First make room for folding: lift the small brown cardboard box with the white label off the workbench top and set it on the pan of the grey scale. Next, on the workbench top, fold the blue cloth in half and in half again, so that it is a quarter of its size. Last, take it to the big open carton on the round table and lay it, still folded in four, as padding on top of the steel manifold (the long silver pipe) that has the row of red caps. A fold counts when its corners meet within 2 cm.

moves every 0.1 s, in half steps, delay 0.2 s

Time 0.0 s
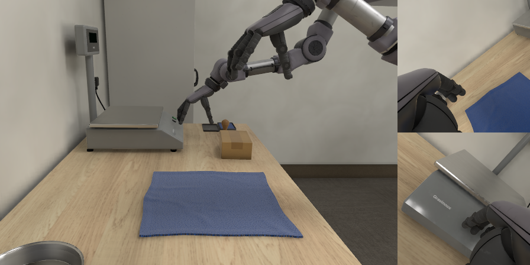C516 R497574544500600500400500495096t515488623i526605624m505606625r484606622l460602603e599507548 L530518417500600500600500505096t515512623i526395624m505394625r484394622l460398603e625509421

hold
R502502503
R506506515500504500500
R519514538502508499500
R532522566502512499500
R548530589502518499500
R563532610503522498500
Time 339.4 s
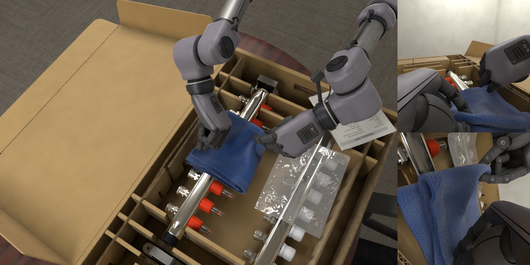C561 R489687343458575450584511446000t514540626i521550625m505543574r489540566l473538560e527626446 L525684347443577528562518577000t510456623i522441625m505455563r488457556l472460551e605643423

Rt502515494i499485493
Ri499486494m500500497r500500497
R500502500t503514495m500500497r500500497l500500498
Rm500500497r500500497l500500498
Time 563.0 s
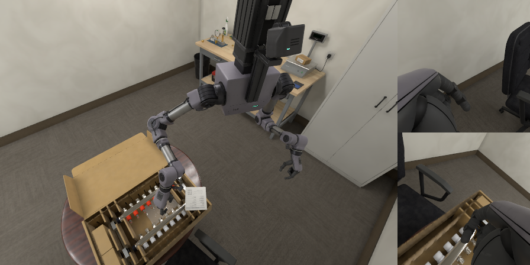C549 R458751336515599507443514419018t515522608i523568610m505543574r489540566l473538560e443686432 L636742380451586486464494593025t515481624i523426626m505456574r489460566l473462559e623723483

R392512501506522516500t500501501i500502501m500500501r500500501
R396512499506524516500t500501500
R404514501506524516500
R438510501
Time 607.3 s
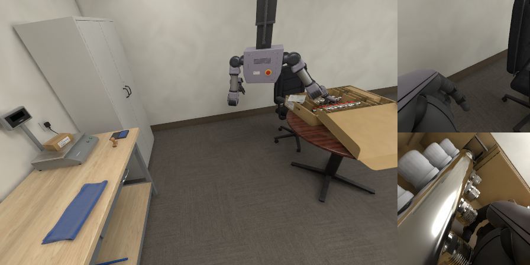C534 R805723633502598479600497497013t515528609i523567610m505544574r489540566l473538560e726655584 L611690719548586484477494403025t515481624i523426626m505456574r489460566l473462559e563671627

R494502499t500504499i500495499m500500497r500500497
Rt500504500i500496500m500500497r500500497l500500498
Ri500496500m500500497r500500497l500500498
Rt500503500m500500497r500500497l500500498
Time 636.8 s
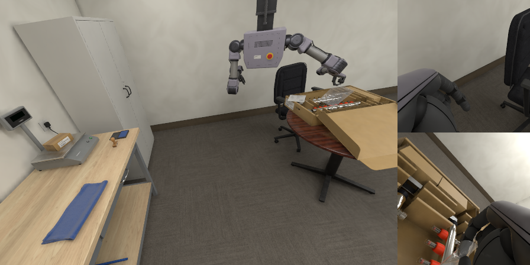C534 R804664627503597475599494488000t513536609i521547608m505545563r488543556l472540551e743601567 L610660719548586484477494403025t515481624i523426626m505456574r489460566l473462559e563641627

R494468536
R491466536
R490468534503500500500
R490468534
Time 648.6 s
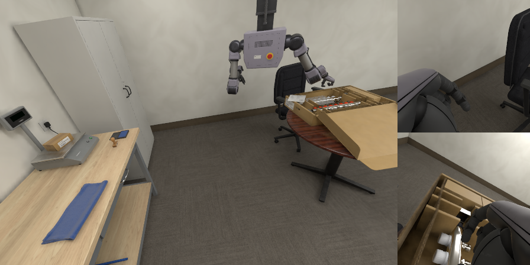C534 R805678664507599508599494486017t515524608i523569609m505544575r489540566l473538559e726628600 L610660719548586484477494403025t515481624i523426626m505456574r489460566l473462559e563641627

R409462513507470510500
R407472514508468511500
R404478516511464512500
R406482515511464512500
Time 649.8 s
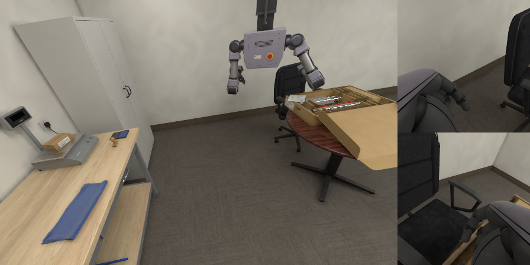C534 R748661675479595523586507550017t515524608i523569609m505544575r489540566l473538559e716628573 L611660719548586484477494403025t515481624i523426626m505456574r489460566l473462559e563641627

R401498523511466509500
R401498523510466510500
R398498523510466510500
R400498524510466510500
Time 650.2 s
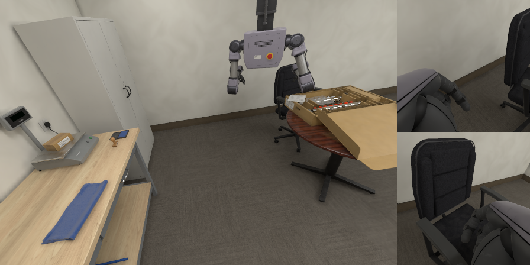C534 R727661679468592523571508570017t515524608i523569609m505544575r489540566l473538559e701635575 L610660719548586484477494403025t515481624i523426626m505456574r489460566l473462559e563641627

R401500523510466510500
R406498522510468510500
R439498514507480507500
hold
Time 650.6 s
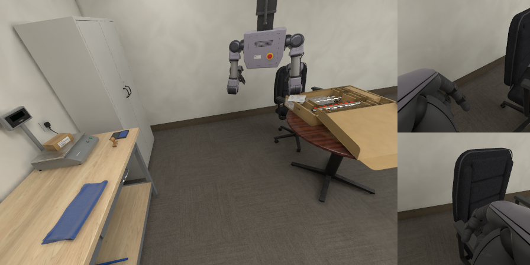C534 R706660684457588520552507585017t515524608i523569609m505544575r489540566l473538559e682640582 L610660719548586484477494403025t515481624i523426626m505456574r489460566l473462559e563641627

hold
hold
hold
R500492500e500492503 L500492500e500492500
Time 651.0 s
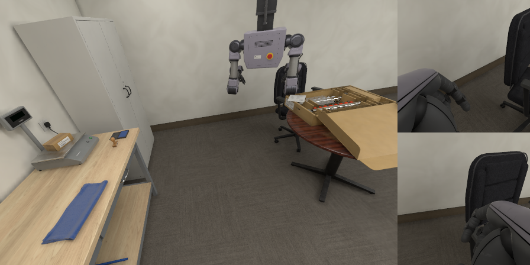C534 R701660685454587519547506588017t515524608i523569609m505544575r489540566l473538559e675641585 L611660719548586484477494403025t515481624i523426626m505456574r489460566l473462559e563641627

R500480500e500480503 L500480500e500478500
R501464502e500464503 L500464500e500464500
R500452500e501458502 L500452500e500458503
R500444500e502456503 L500444500e501456504
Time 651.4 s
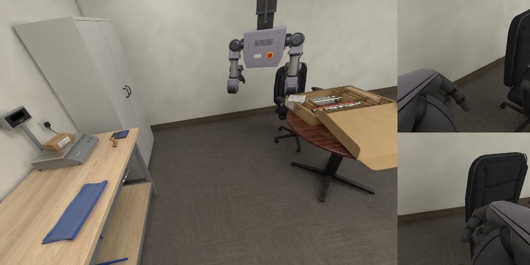C534 R701657685454587519547506588017t515524608i523569609m505544575r489540566l473538559e675639585 L610657719548586484477494403025t515481624i523426626m505456574r489460566l473462559e563639627

R500450500e501458504 L500450500e500458503
R500456500e500458503 L500458500e500458500
R500460500e500458500 L500460500e500458500
R500458500e500456500 L500458500e500456500
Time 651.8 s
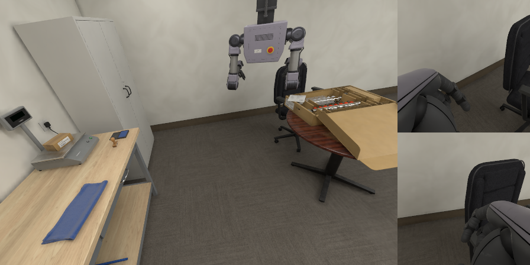C534 R701647685454587519547506588017t515524608i523569609m505544575r489540566l473538559e675630586 L610647719548586484477494403025t515481624i523426626m505456574r489460566l473462559e563630627

R500458500e500458500 L500458500e500458500
R500456500e500458500 L500456500e500458500
R500460500e500458500 L500460500e500458500
R500460500e500456500 L500458500e500456500
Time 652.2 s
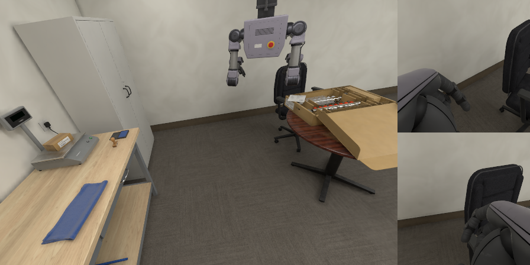C534 R701638685454587519547506588017t515524608i523569609m505544575r489540566l473538559e675621586 L610638719548586484477494403025t515481624i523426626m505456574r489460566l473462559e563621627

R500464500e499454498 L500464500e500454497
R500476500e498462497 L500476500e499462496
hold
hold
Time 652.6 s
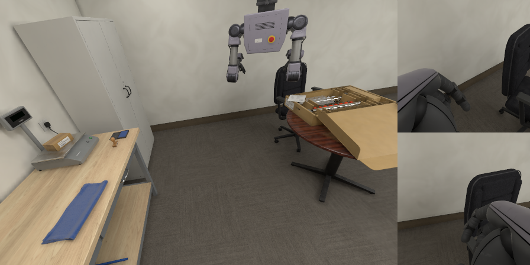C534 R701630685454587519547506588017t515524608i523569609m505544575r489540566l473538559e675613585 L610630719548586484477494403025t515481624i523426626m505456574r489460566l473462559e563613627

hold
hold
hold
Ri500500501
Rt500496505i500505507
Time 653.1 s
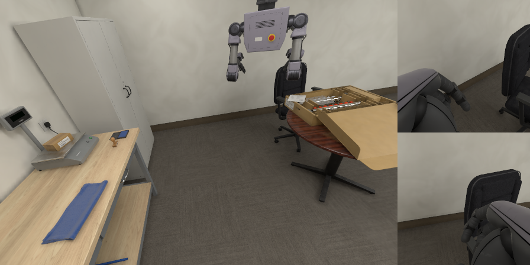C534 R701630685454587519547506588017t515524608i523569610m505544575r489540566l473538559e675610585 L610630719548586484477494403025t515481624i523426626m505456574r489460566l473462559e563610627

Rt499486514i501517515
Rt500474515i503529514
Rt500470509i502525507
Ri502518500
hold
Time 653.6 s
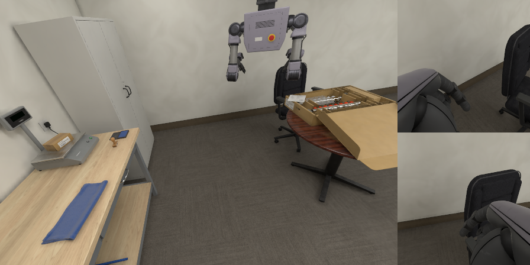C534 R701630685454587519547506588048t515505623i525593626m505544575r489540566l473538559e675610585 L610630719548586484477494403025t515481624i523426626m505456574r489460566l473462559e563610627

Rt500495499
hold
B499500499
B496501495
B490502488
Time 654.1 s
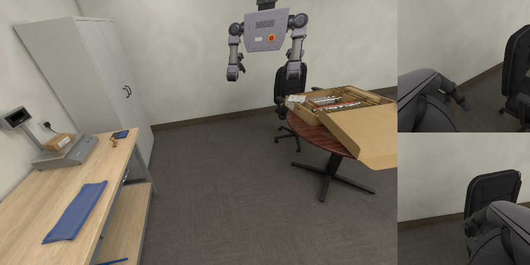C534 R701630685454587519547506588072t515488623i526605624m505544575r489540566l473538559e675610585 L610630719548586484477494403025t515481624i523426626m505456574r489460566l473462559e563610627

B483504480
B476505472
B470507464
B464509457
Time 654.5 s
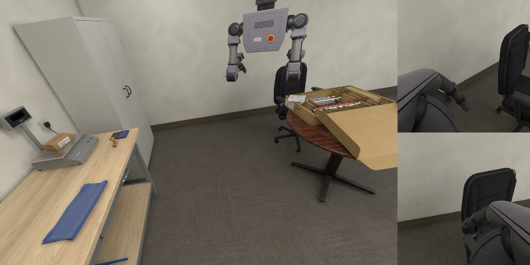C534 R701629678455587521551506586072t515488623i526605624m505544575r489540566l473538559e672610581 L612630715547586482473494404025t515481624i523426626m505456574r489460566l473462559e562610626

B458511449
B453512444
B448513438
B443515432
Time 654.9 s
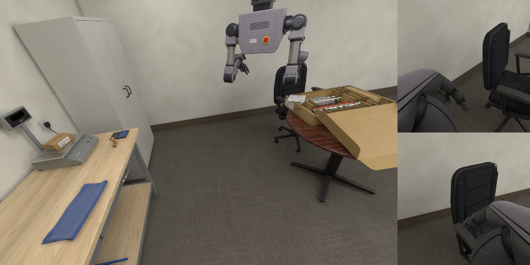C534 R699630654457586527561506579072t515488623i526605625m505544575r489540566l473538559e660610563 L616630703544586476461494408025t515481624i523426626m505456574r489460566l473462559e555610621

B439516427
B436518424
B432519418
B430520415
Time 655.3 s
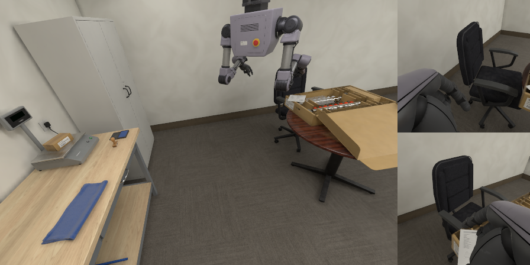C534 R691629619464586535575506565072t515488623i526605625m505544575r489540566l473538559e635610538 L619630683539586468444494417025t515481624i523426626m505456574r489460566l473462559e544610615

B429520414
B428521413
B426522410
B427521412
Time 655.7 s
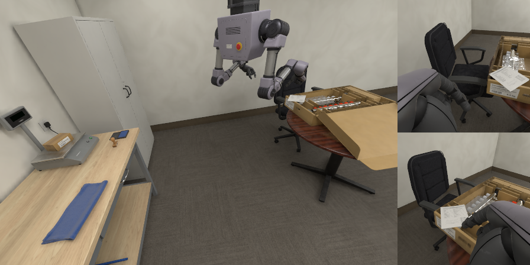C534 R672629579473586543589505545072t515488623i526605625m505544575r489540566l473538559e599610514 L618630659530586459426494433025t515481624i523426626m505456574r489460566l473462559e528610610

B426521410
B428521413
B429520414
B433519419
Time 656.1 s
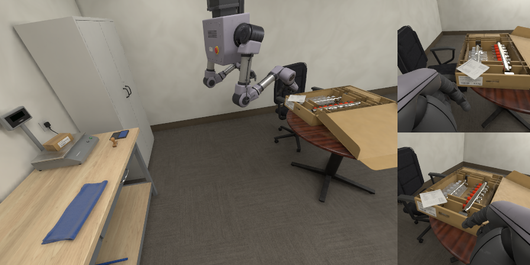C534 R642629543485586548598506521072t515488623i526605625m505544575r489540566l473538559e555610499 L609630634518586453411494454025t515481624i523426626m505456574r489460566l473462559e511610610

B435518422
B437518424
B441516429
B447514435
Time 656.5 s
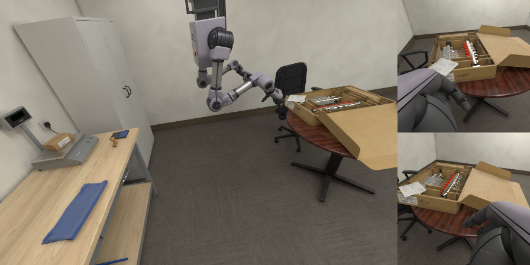C534 R608629519496586550600506498072t515488623i526605625m505544575r489540566l473538559e512610495 L596630614507586450403494476025t515481624i523426626m505456574r489460566l473462559e495610613

B452512442
B457511449
B462509454
B468508461
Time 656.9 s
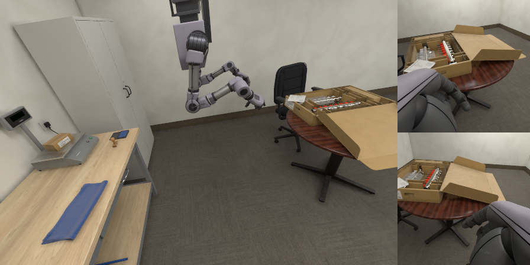C534 R577630505505586550598506480072t515488623i526605625m505544575r489540566l473538559e478610500 L584630601498586450400494494025t515481624i523426626m505456574r489460566l473462559e483610619

B474506468
B481504477
B487502485
hold
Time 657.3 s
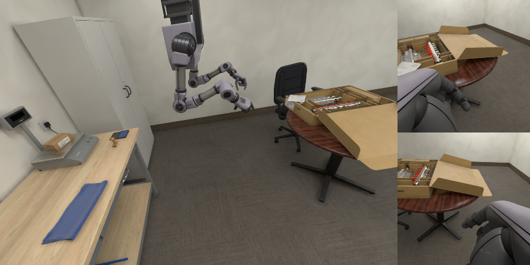C534 R559630500510586549595506470072t515488623i526605625m505544575r489540566l473538559e457610506 L575630595493586450400494504025t515481624i523426626m505456574r489460566l473462559e477610623

B497498496
B498493492
B495487483
B492480474
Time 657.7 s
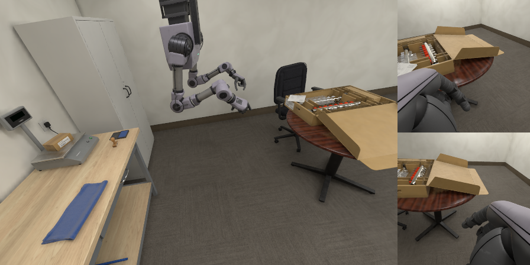C534 R555630498512586549595506468072t515488623i526605625m505544575r489540566l473538559e452610507 L574630593492586450400494506025t515481624i523426626m505456574r489460566l473462559e475610624

B489474467
B486469460
B484463453
B482458447
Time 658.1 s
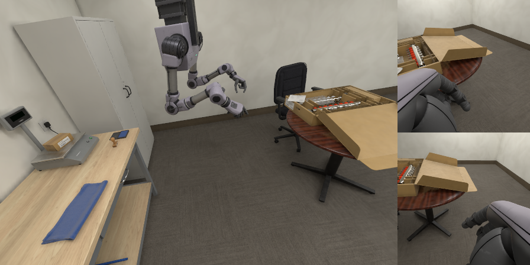C534 R545630484515586548592506461072t515488623i526605625m505544575r489540566l473538559e444610502 L570630577488586451401494514025t515481624i523426626m505456574r489460566l473462559e475610617

B479453440
B477450435
B474445428
B473441424
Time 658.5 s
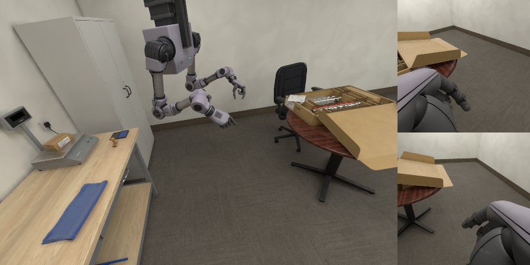C534 R520629458523586545585506447072t515488623i526605625m505544575r489540566l473538559e425610492 L560630546481586454405494529025t515481624i523426626m505456574r489460566l473462559e472610602

B471438419
B470436416
B469435415
B468432412
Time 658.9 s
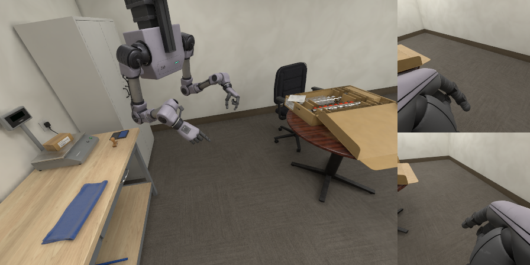C534 R479629429532586539571506430072t515488623i526605625m505544575r489540566l473538559e395610483 L537630506471586459413494550025t515481624i523426626m505456574r489460566l473462559e464610580

B468432412
B468432411
B467431410
B468432412
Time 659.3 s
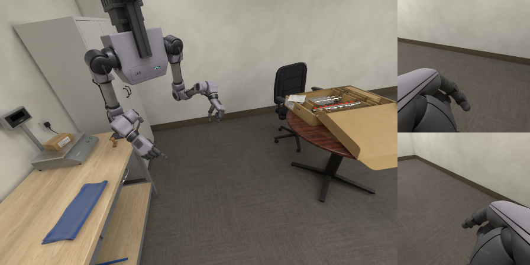C534 R427629407541586530551506414072t515488623i526605625m505544575r489540566l473538559e358610480 L502630467462586468428494569025t515481624i523426626m505456574r489460566l473462559e449610558

B469434414
B469435415
B471438419
B472440422
